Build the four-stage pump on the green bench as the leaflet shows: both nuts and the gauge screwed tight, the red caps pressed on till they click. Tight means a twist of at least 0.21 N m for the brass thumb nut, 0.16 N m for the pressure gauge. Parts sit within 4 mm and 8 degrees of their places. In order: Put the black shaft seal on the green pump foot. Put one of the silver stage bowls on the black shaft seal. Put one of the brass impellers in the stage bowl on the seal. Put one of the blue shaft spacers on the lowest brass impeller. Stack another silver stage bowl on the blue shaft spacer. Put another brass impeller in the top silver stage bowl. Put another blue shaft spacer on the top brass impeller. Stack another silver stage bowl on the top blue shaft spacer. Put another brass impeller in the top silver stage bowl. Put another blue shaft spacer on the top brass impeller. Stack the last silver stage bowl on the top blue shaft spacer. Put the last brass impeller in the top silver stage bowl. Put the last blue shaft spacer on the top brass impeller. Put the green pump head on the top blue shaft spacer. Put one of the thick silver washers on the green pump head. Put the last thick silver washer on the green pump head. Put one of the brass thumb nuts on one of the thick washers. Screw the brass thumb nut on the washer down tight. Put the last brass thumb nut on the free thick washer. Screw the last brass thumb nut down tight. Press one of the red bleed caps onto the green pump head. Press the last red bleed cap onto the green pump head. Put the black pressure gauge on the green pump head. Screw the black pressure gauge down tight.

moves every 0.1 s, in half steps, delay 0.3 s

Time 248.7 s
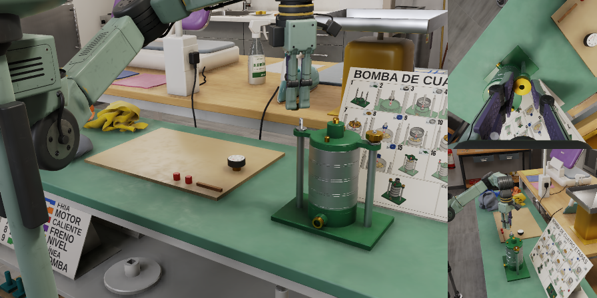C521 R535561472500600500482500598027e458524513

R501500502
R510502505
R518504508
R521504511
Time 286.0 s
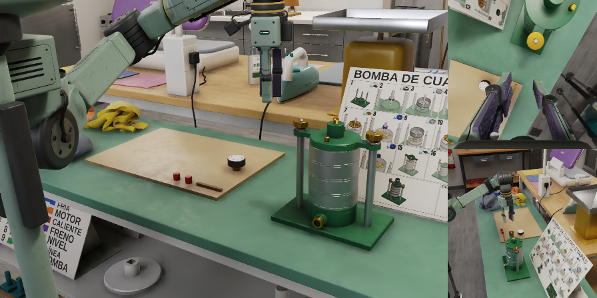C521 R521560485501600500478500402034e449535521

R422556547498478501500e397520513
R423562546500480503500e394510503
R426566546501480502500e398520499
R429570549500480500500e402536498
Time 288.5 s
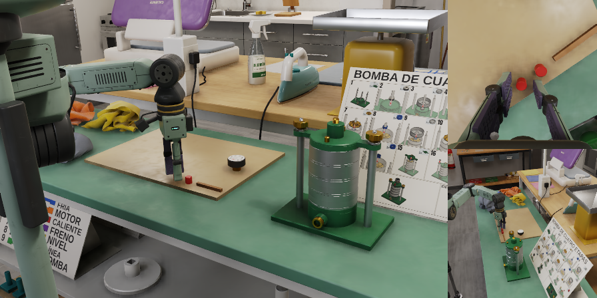C521 R469616517500600500527500404035e379563522

hold
hold
hold
hold
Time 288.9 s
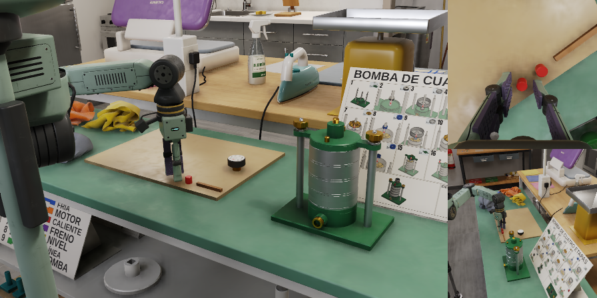C521 R469616517500600500527500404033e379563522

hold
hold
hold
hold
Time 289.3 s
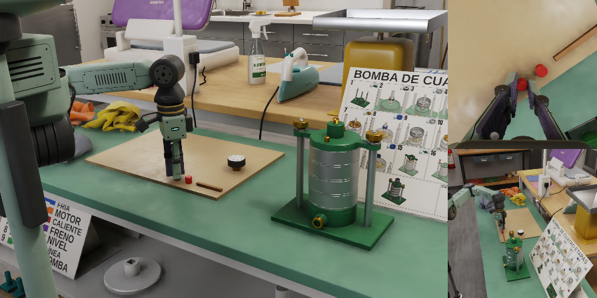C521 R469616517500600500527500404015e379563522

hold
R500478500
R500454500
R500446500
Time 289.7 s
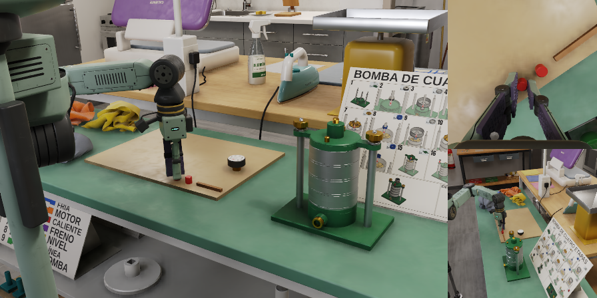C521 R469616517500600500527500404015e379563522

R501454502
R500474503
hold
hold
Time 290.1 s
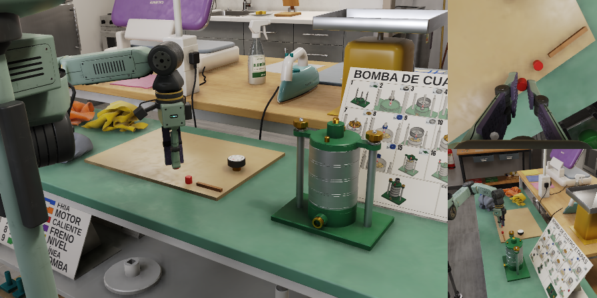C521 R469607517500600500527500404015e379559522

hold
R509476495
R520452490
R544440480501496502500
R564440470500492500500
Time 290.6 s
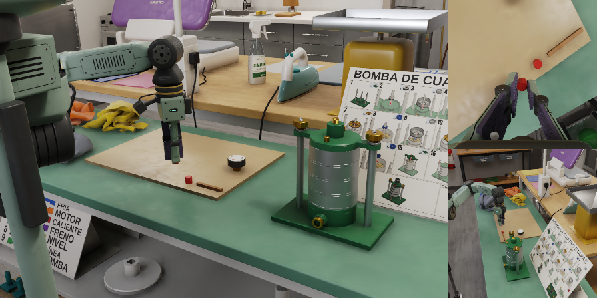C521 R469605517500600500527500404015e380557522

R576440462500492500500
R578444458500492500500
R578448458500494500500
R580450461499494498500
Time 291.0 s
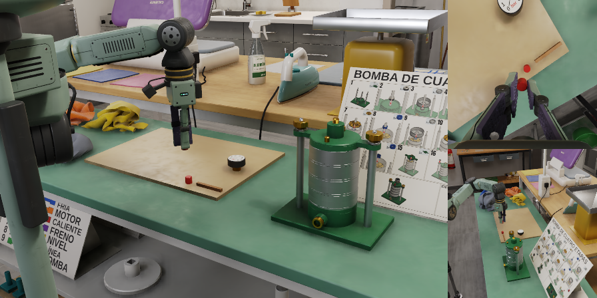C521 R478593513500600500530500405015e390549525

R583448461499492498500
R582450460499492498500
R582452457502492499500
R584454456502492499500
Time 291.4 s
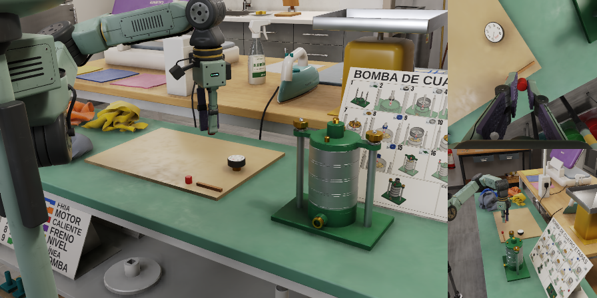C521 R495582505499600500535500406015e410539528

R584454456500492497500e586460470
R582452454499492498500e586462464
R584456453502494499500e588468460
R588462449502492499500e589474456
